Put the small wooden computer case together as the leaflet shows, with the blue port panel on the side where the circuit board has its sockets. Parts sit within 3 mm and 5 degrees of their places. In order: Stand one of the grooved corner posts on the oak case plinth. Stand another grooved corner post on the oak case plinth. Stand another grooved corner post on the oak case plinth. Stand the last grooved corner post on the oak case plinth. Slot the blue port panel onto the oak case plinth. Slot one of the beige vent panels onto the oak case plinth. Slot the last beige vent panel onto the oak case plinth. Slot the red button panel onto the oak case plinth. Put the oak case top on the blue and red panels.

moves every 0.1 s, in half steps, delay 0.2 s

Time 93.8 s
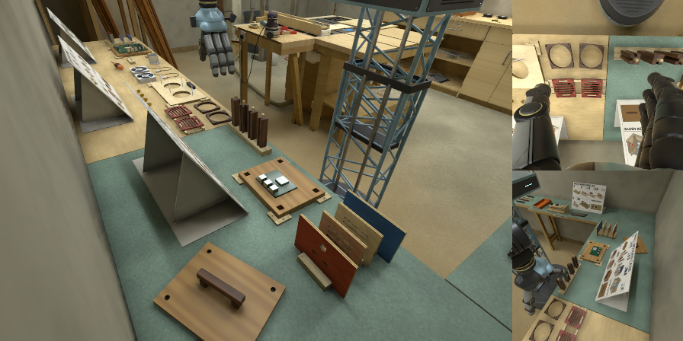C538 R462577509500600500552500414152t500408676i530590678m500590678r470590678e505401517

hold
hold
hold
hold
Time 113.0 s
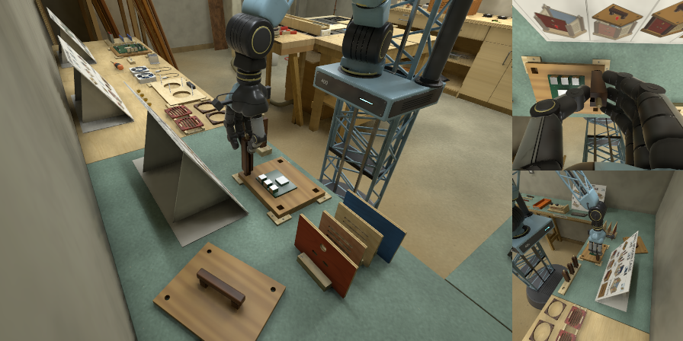C538 R496604415499600501446498584021t500478676i530515677m500522679r470515677e559450464

R498500504
Rt500503499m500493498
hold
hold
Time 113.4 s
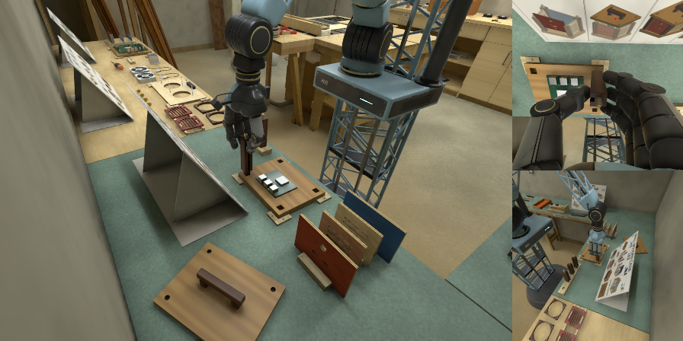C538 R496604416499600501446498584021t500478676i530516677m500522679r470516677e558450464

Rt500504499m500492498
R502502499t500505499
hold
R502502499m500493498
R500502500
R500504500t500503499m500494498
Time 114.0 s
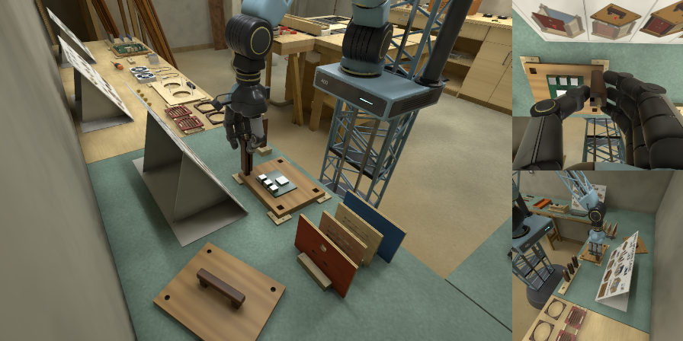C538 R496605416499600501446498584021t500477676i530516677m500522679r470516677e558451464

R500504500i500501500r500501500
R500504500t500502499m500495498
hold
Rt500503499
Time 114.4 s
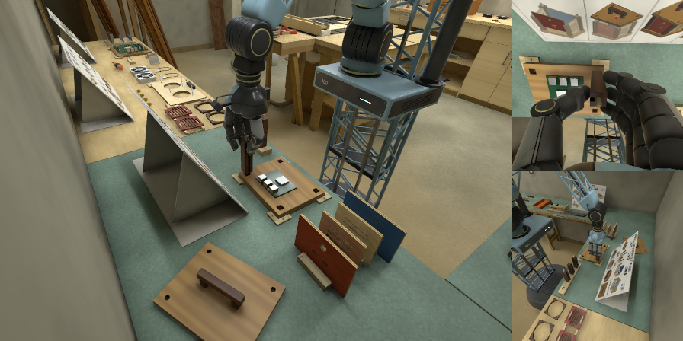C538 R496606416499600501446498584021t500477676i530516677m500522679r470516677e558451463

Rt500505498i500499500m500493498r500499500
Rt500507498i500498500m500492498r500498500
R500500500
R500502500
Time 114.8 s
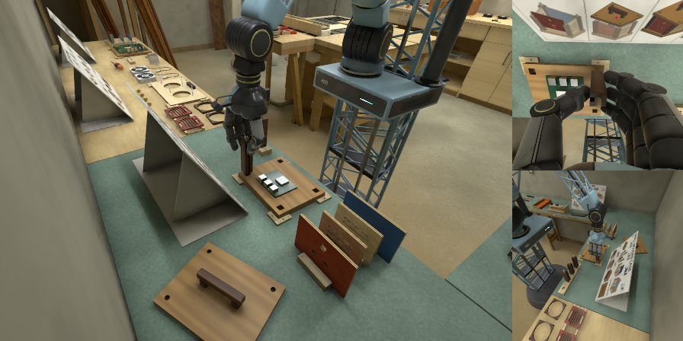C538 R496606416499600501446498584021t500477676i530517677m500522679r470517677e558451463

R503506500t500505499m500493498
R503508500t500503499i500501500r500501500
R502510499t500502499m500494498
R500510500i500502500r500502500
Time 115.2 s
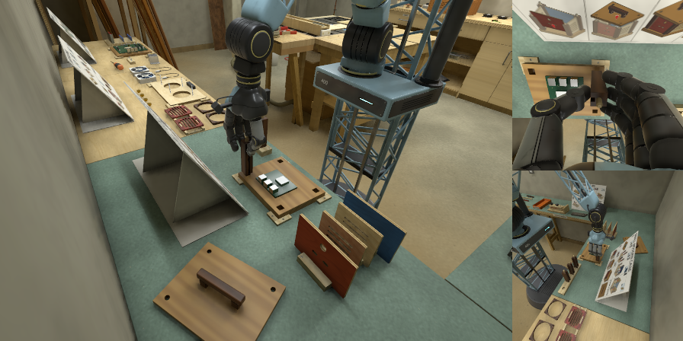C538 R496607416499600501446498584021t500478676i530515677m500522679r470515677e557451463

R500510500t500502499m500495498
R500508500t500503499m500494498
R500506500t500506498i500499500m500493498r500499500
R500508500t500508498i500498500m500492498r500498500
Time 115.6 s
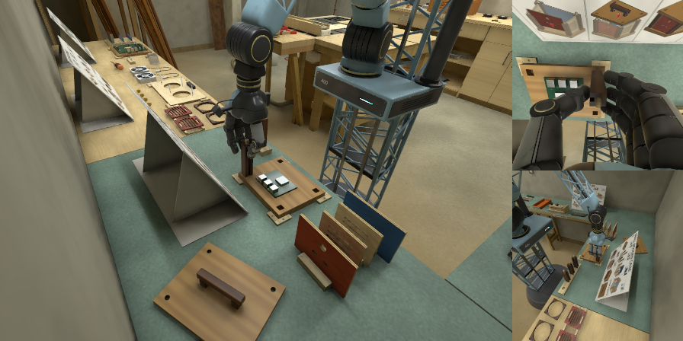C538 R496609415499600501446498584021t500477676i530517677m500522679r470517677e557452462

R500508500t500509497i500497499r500497499
R500508500
Rt500506498i500499500m500492498r500499500
Rt500504499i500501501m500492498r500501501
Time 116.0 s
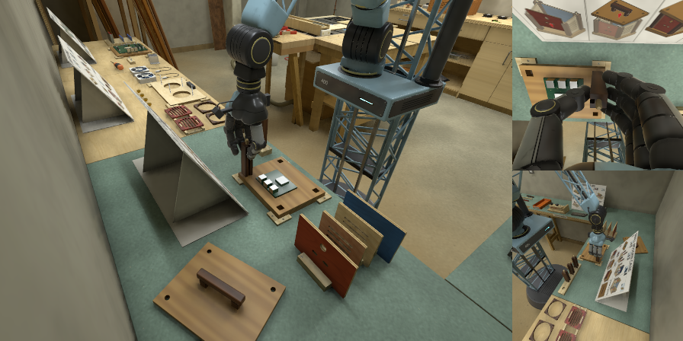C538 R496610415499600501446498584020t500479676i530515677m500522679r470515677e556453461

hold
Rt500503499i500501500m500493498r500501500
Rt500502499i500501500r500501500
Ri500502500m500494498r500502500
R498500501
Rt500504499i500500499m500492498r500500499
R500498500t500507498i500498499m500491497r500498499
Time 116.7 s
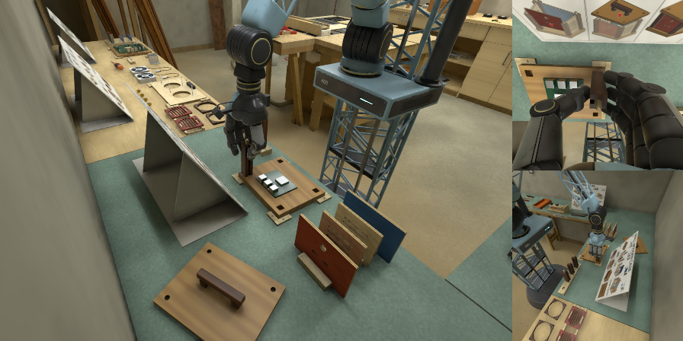C538 R496610415499600501446498584021t500478676i530517677m500522679r470517677e556453461

R500496500t500509498i500497500m500490497r500497500
Rt500509497i500497500r500497500
hold
R500498500t500506498i500500499m500491497r500500499
Rt500503499i500502500m500492497r500502500
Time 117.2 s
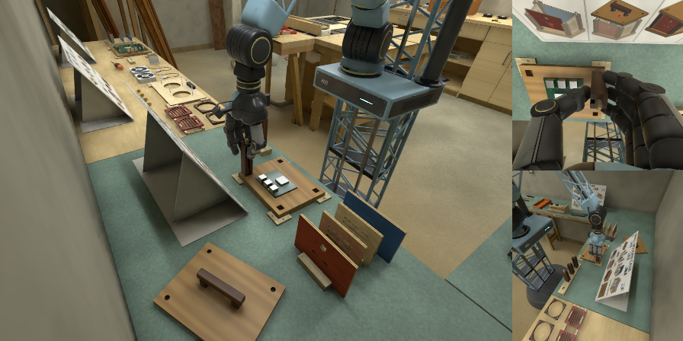C538 R496609415499600501446498584020t500479676i530514677m500522679r470514677e556453461

Rt500502500i500503501r500503501
Rm500493498
Rt500505498i500500501m500490497r500500501
Rt500513495i500495498m500487495r500495498
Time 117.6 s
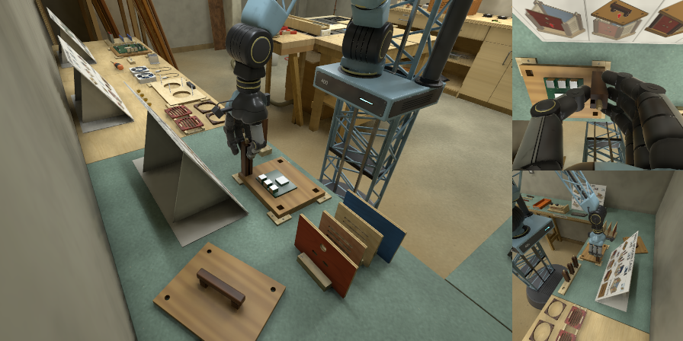C538 R496609415499600501446498584021t500478676i530515677m500522679r470515677e556452461

R500502500t500522490i500491496m500483493r500491496
R502502499t500523490i500491496m500481493r500491496
R502502499i500494498m500478492r500494498
R502502499t500518492m500475491
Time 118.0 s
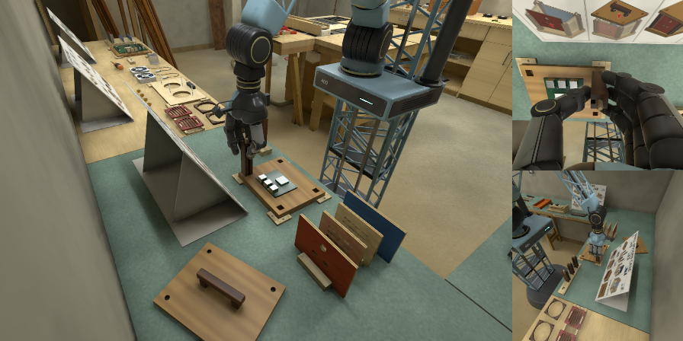C538 R496609415499600501446498584020t500481675i530512676m500523679r470512676e556452461

R502502499i500498500r500498500
Rm500474491
hold
R500502500
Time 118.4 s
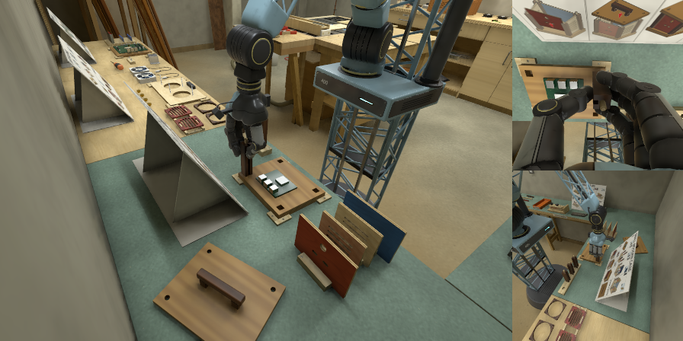C538 R496610415499600502446498584019t500483674i530506674m500525679r470506674e556453461

Rt500516493
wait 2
Rt500515494i500501500m500475491r500501500
R502502499
R503506497
R502508496t500515494m500475492
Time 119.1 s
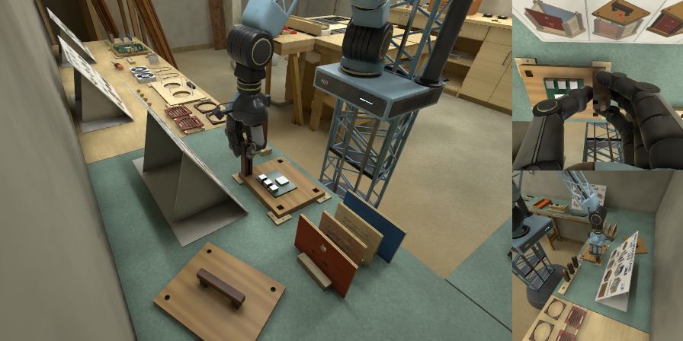C538 R496610415499600502446498584019t500483675i530505674m500525679r470505674e556453461

R502510499
R502514499
R500516500
R500518500
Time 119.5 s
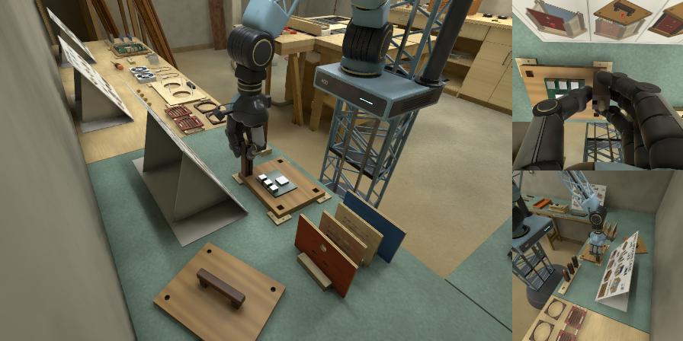C538 R497610415499600502446498584019t500483675i530506674m500525679r470506674e556453460

hold
R500510503
hold
Rt500513495m500475491
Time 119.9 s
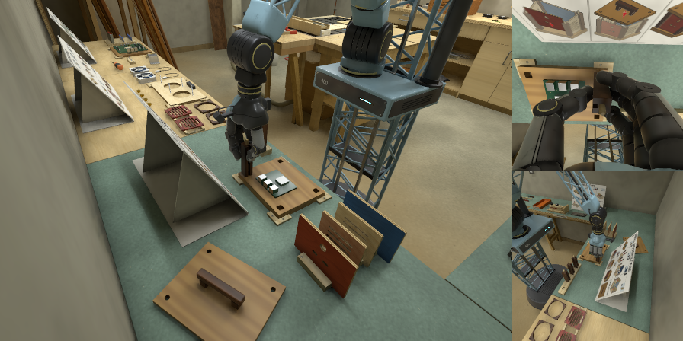C538 R497612414499600501446498584019t500483675i530506674m500525679r470506674e555454459

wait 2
R500504503
R500502503
R500500503
R500498500
R500498500
R500498500
Rt500512496i500501501r500501501
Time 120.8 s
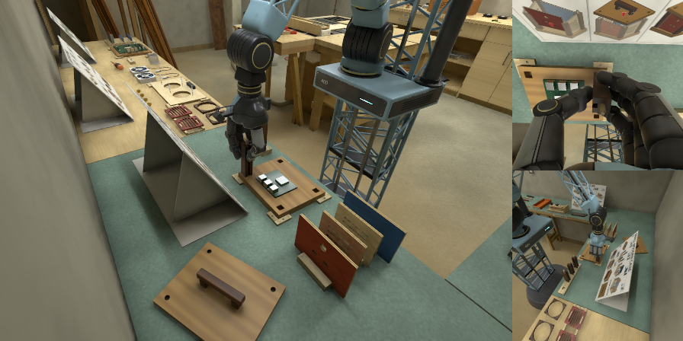C538 R497612415499600501446498584019t500483675i530506674m500525679r470506674e555454460

hold
hold
R500500503t500507498m500487496
Rt500501500i500499499m500501500r500499499
R500502503t500500499i500500499r500500499
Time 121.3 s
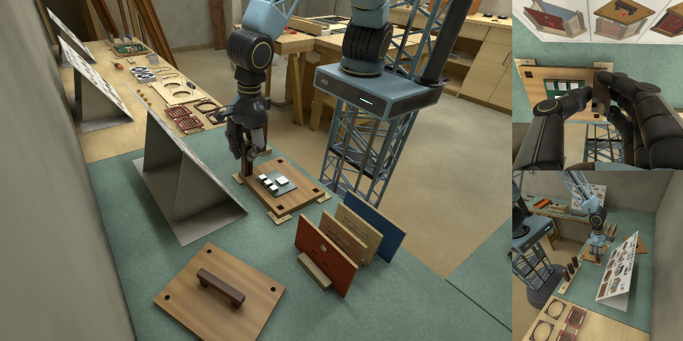C538 R497612414499600501446498584019t500482675i530507675m500525679r470507675e555454460

Rt500499500i500501500r500501500
R498502501i500502500m500500499r500502500
R497500503t500499499i500502500r500502500
Rt500495500i500506501m500504500r500506501
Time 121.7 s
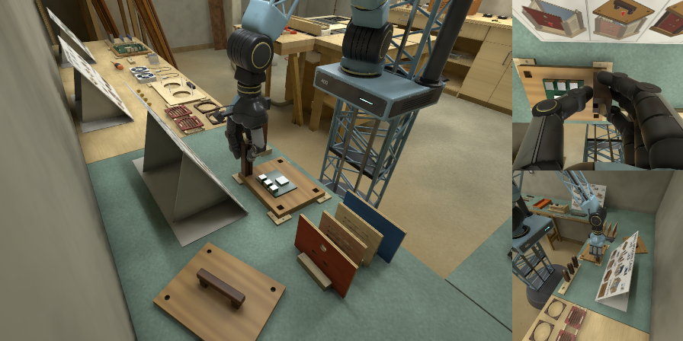C538 R496612415499600501446498584023t500481675i530507674m500527680r470507674e555454460

R500500503t500489500i500515503m500507499r500515503
R500498503t500487500i500519503m500508499r500519503
Rt500490500i500517502r500517502
R498490501i500511501m500502499r500511501
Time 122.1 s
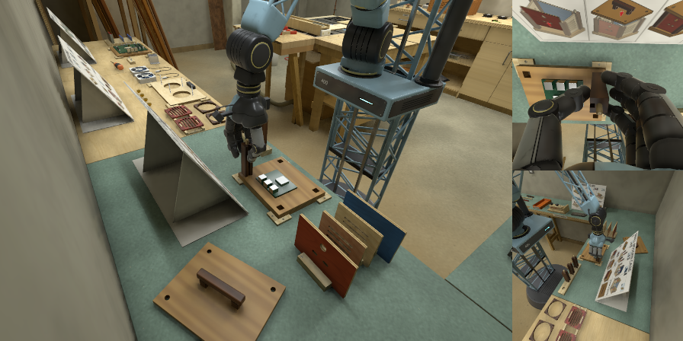C538 R496612415499600501446498584034t500474675i530517676m500532679r470517676e555454460

R500480500m500499500
R501466502m500497500
R500456503i500501501r500501501
R498452501m500497500
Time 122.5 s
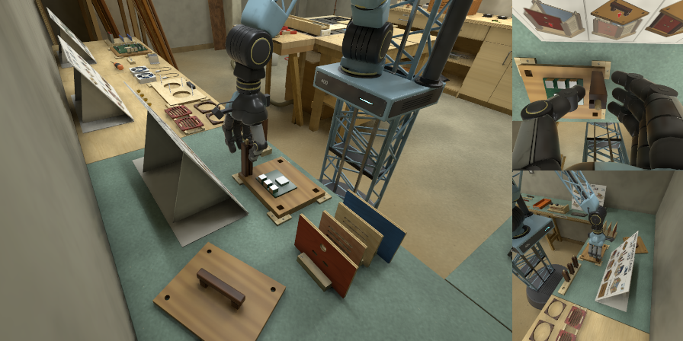C538 R496609416499600501446498584045t500467675i530530677m500535678r470530677e556453461

R499450498
R500454500
R500458500
R500468500
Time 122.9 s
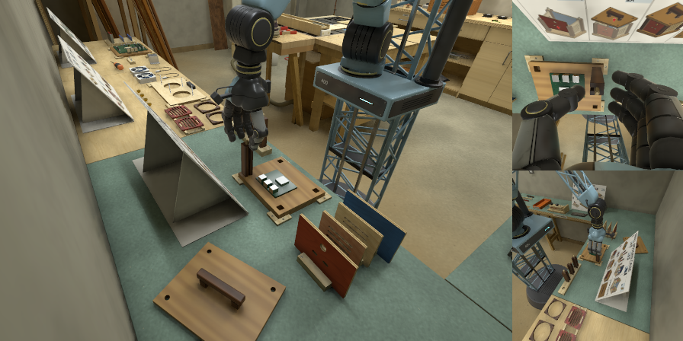C538 R496599416499600501446498584042t500467675i530531678m500532678r470531678e560449466

R500476497
hold
R500496500
hold
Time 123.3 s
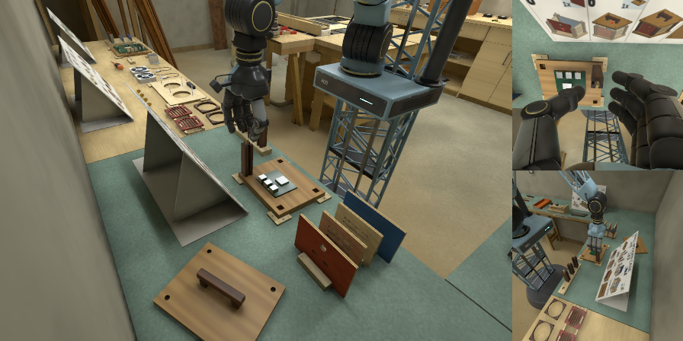C538 R496593415499600501446498584042t500467675i530531678m500532678r470531678e564446469

hold
R504500510500494500500
R506500519500486500500
R508498527500478500500
R509496532500472500500
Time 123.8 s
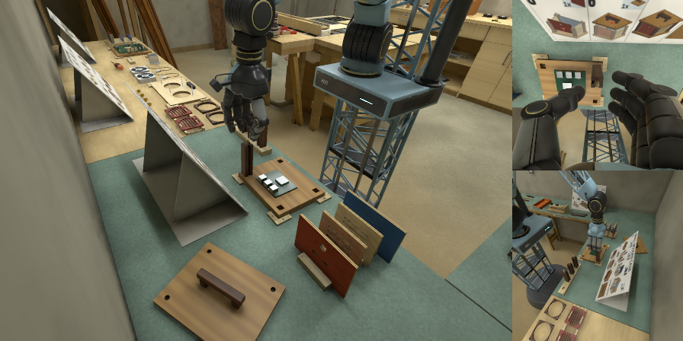C538 R496593416499600501444498583042t500467675i530531678m500532678r470531678e564446470

R509498535500468500500
R508498533500466500500
R508498530500464500500
R509498526500464500500
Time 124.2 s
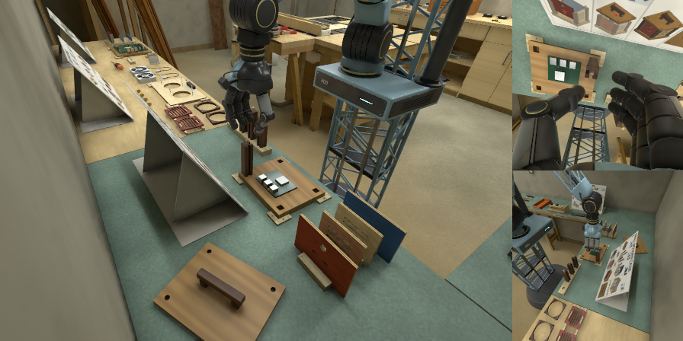C538 R498593422498600501430498571042t500467675i530531678m500532678r470531678e565444474

R511498528501464502500
R508498527501464502500
R505498527500466500500
R505500524500466500500
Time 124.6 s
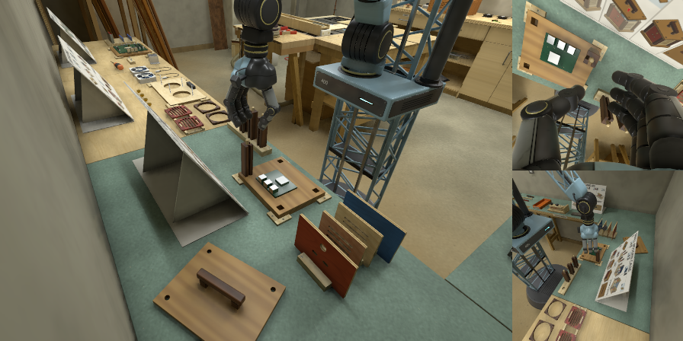C538 R500592428498600501414498551042t500467675i530531678m500532678r470531678e566442480

R506500522500466500500
R507500523500464500500
R505498524502464499500
R508498525502464499500
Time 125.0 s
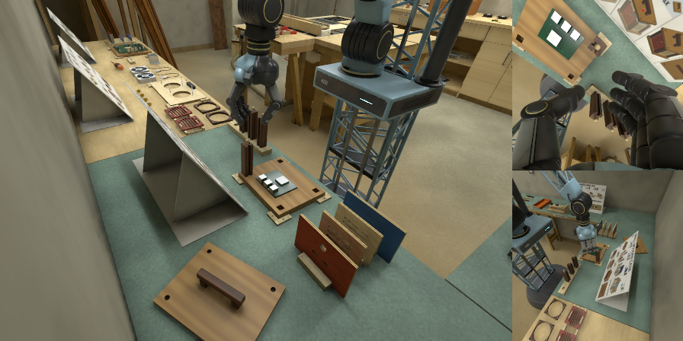C538 R501592433497600500404497528042t500467675i530531678m500532678r470531678e567441484

R508500525500466500500
R508500525500466500500
R505498527500466500500
R506500529500464500500
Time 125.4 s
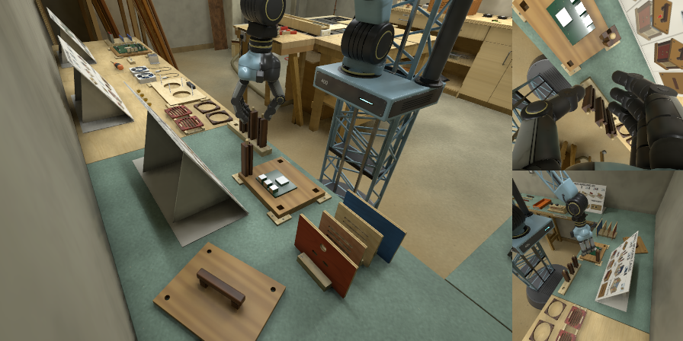C538 R503592438497600500400497502042t500467675i530531678m500532678r470531678e568439488

R509500529501464502500
R509500529501464502500
R508498530500466500500
R508498533500466500500
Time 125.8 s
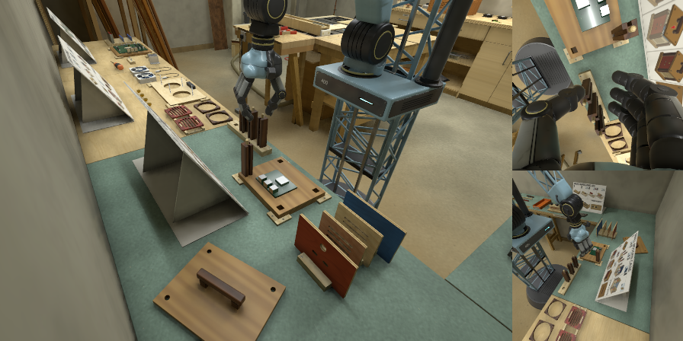C538 R504592444497600499403497477042t500467675i530531678m500532678r470531678e570438492

R510498539502466499500
R513504542502468499500
R513524536500478500500
R511546528
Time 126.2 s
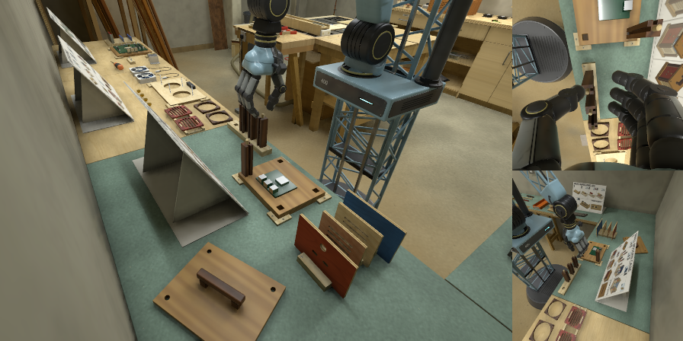C538 R506592451497600499412497453042t500467675i530531678m500532678r470531678e572437496

R505550515
R502540506
R501520502
hold
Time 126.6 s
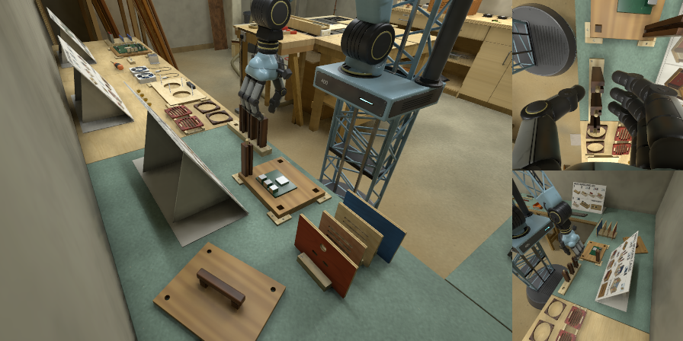C538 R508599456497600498417497445042t500467675i530531678m500532678r470531678e569438496

R500500500
hold
Rt500501501i500498500m500498500r500498500
R500506500t500504501i500496500m500495500r500496500
R500512503t500500501i500499500m500499500r500499500
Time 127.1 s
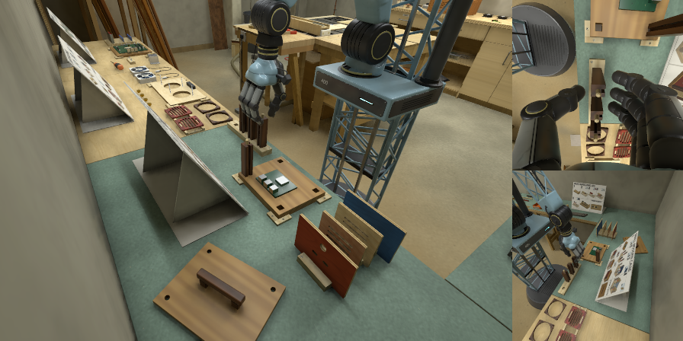C538 R509602457497600498416497445042t500467675i530531678m500532678r470531678e567438495

R498520501t500507498i500496499m500496499r500496499
R500524500t500502500i500498500m500499500r500498500
R500524500t500506498i500497499m500498499r500497499
R500522500t500510497i500495499m500495499r500495499
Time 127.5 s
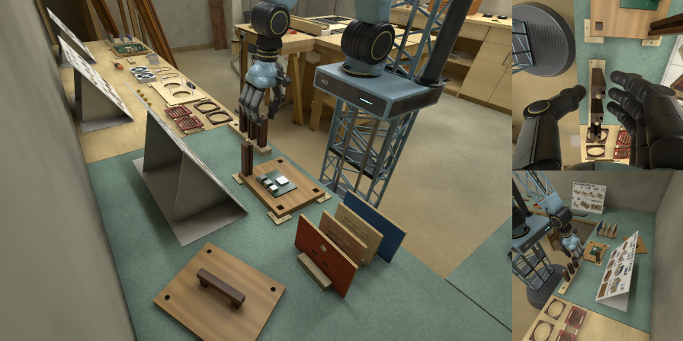C538 R508604457497600498416497445036t500469676i530529678m500528678r470528678e565439494

R498516501t500499500i500500501m500500501r500500501
R498512501i500502501m500501501r500502501
hold
R500502500t500497501i500501500r500501500
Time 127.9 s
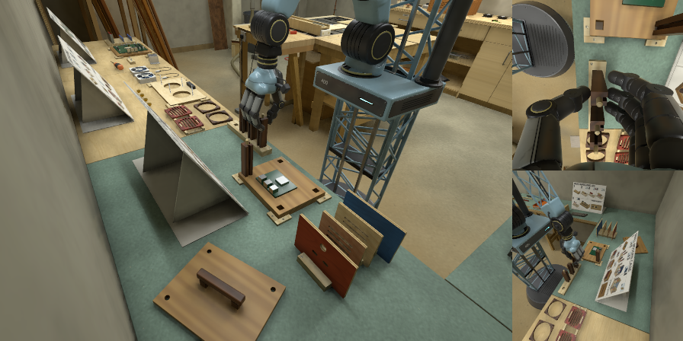C538 R509609457497600498416497445025t500476674i530525677m500525677r470525677e561441491

hold
hold
Rt500502500i500496500m500497500r500496500
Rt500504500i500494500m500495500r500495500
Rm500495500r500495500
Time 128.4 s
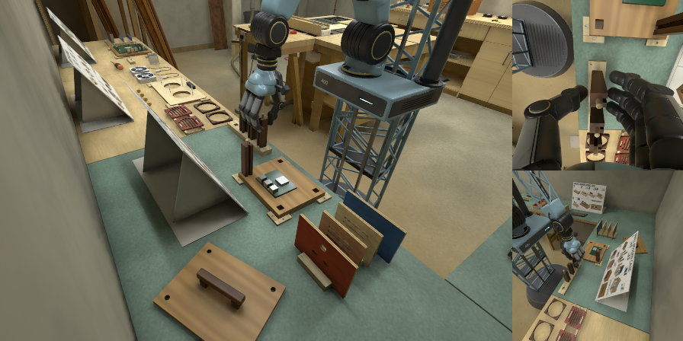C538 R508609457497600498416497445032t500471676i530527678m500527678r470527678e560441491

Rt500504500i500494500m500495500r500494500
Rt500504500i500494500m500495500r500495500
Rt500501501i500494500m500499500r500494500
Rt500499501i500494500r500494500
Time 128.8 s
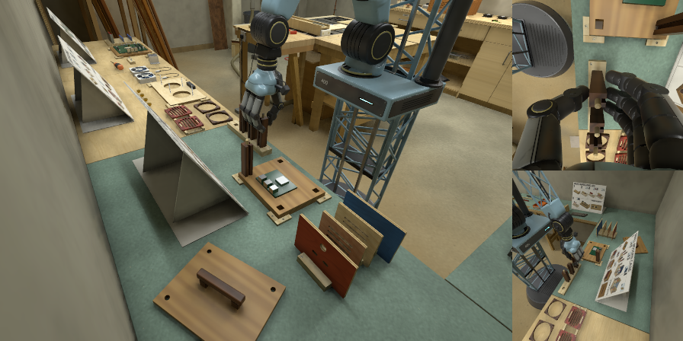C538 R508609457497600498416497445023t500475676i530520678m500522678r470520678e560441491

Rt500499500i500494500r500494500
Ri500494500r500494500
Ri500494500r500494500
Ri500495500r500494500
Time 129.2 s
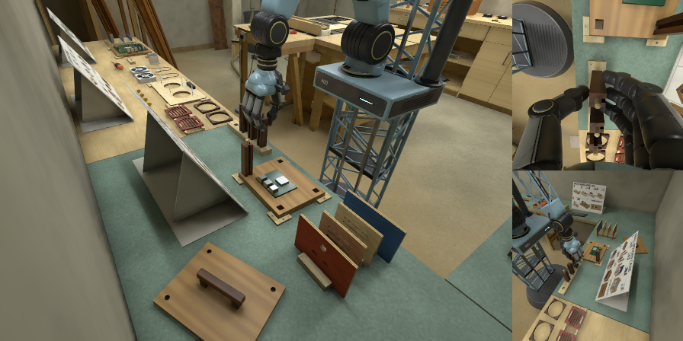C538 R508609457497600498416497445024t500474676i530513678m500522678r470513678e560441491

Rt500504499i500499499m500498499r500499499
Rt500507498i500499499m500496499r500500499
Rt500505498i500500499m500497499
Rt500505499m500496499
